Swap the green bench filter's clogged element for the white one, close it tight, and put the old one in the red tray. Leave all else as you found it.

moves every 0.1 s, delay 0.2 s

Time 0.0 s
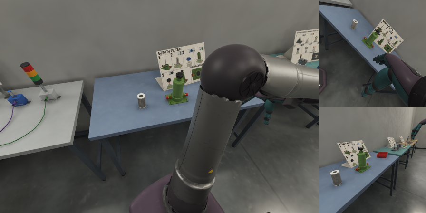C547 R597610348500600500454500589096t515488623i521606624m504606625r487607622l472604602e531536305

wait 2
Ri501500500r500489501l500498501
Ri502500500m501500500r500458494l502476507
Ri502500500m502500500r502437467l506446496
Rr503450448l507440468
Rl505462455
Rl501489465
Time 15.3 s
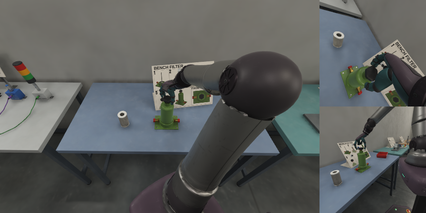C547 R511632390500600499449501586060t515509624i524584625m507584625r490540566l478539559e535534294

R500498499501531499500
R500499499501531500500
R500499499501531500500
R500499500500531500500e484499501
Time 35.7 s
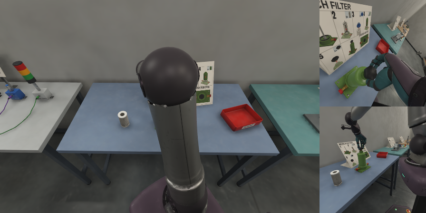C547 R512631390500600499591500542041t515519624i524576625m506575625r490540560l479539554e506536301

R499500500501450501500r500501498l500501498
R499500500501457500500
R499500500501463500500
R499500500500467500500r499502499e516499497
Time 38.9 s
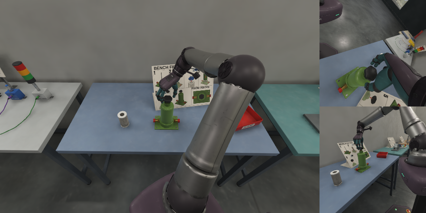C547 R512631390500600500408500460061t515509624i524585626m506585625r490539563l478540557e549550323

R500500499501569500500r500501501
R500500499501570500500l500500501
R500500498501570500500
R500499498501562500500
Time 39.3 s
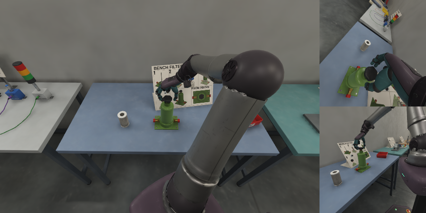C547 R511631390500600499404501528061t515509624i524585626m506585625r490540565l479540558e543540308

R500499498501552500500
R501499499501542500500
R501499500501537500500
R500499500501535500500
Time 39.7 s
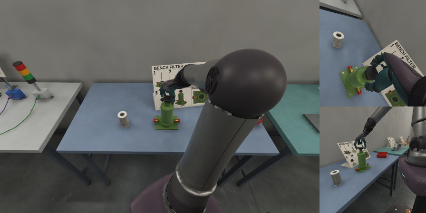C547 R512631390500600499448501585061t515509624i524585626m506585625r490540566l478540559e530533294

R499499500501533500500
R499498500501532500500e481499493
R500499499500532500500
R500499500500534500500e480500500
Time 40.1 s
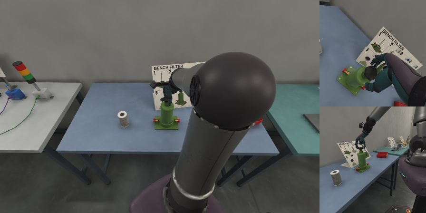C547 R512631390500600499487501599061t515509624i524585626m506585625r490540566l478540559e523532289

R501499500500538499500
R501498501501541499500
R501498500501546499500
R501499501501554499500
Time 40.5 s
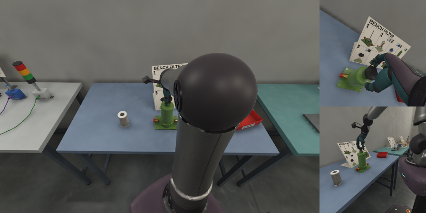C547 R511631390499600499525501597061t515509624i524585626m506585625r490540566l478540559e517532289

R501499500500562499500
R501499500500567500500
R501499499500570500500
R500501498499570500500
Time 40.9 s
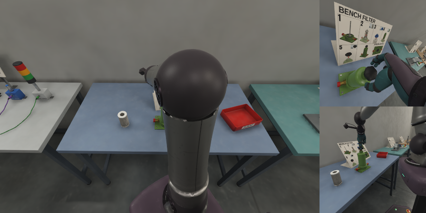C547 R512631390500600500574500567061t515509624i524585626m506585625r490540566l478540559e510534295

R500501498499568500500t500502500
R499502498498562500500t501512500i499495500m500494500r500500499l501500499
R500501499499551501500t500502500i499500500m500499500r500500501l501500501
R500501499499533501500t501515498i499492499m500492499r500500499l500500499
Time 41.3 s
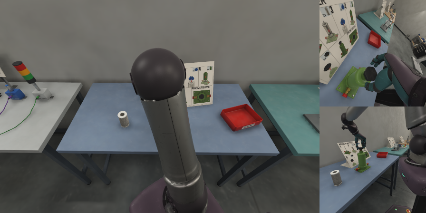C547 R512630390500600501600500494060t515509624i524585626m506585625r490540566l478540559e499540310

Rt500497500i501499500m500499500r500500501l500500501
hold
Rt500494500m500503500
R501500499t500498500m500502500
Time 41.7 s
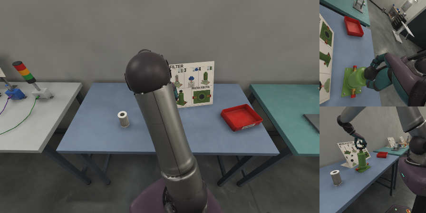C547 R512631390501600501587500451046t515517624i523579625m506579625r490540566l479540559e495546319

Rm500501500
hold
Rt500506500i500495500m500495500
hold
Ri500495500m500495500
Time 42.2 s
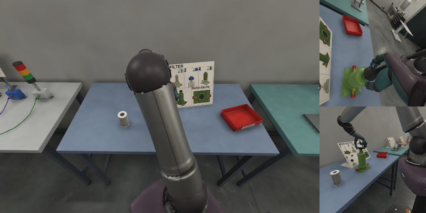C547 R512631390500600500586500450053t515513624i524581626m506581625r490540567l479539560e495547320

Rt500499500i500494500m500495500
Rt501510499i499494499m500496499r500500499l500500499
Rt502525495i498488498m499490497r500500497l500500498
Rt503539488i498483495m499484494l501500497
Ri498482496r500500497
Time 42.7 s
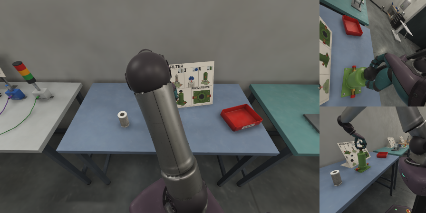C547 R512631390500600500586500450045t515515624i524575626m506576625r490540566l479540559e495547320

R501499499500496500500t504538487i498479495m500482494r500500497l501501498
R501499499500481500500t503538487r500500497l501500498
R502499499500464500500r500500497l500500498
R502499499500447500500r500500497l500500498
